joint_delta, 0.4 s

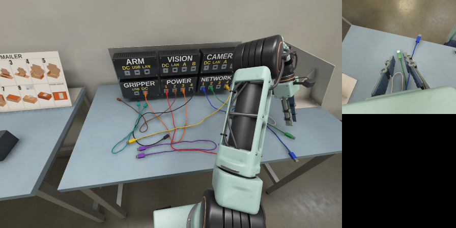R joints 21 48 -35 70 -10 76 104, 352 -474 92, -50 -29 -82, -51 86 1, 30. Torso joints 269. Base. Head -8 45. Camera 0 124 558, 70 -10 -71, -14 -99 0

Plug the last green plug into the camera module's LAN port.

R509521504570498395496500 B500500500 E500501
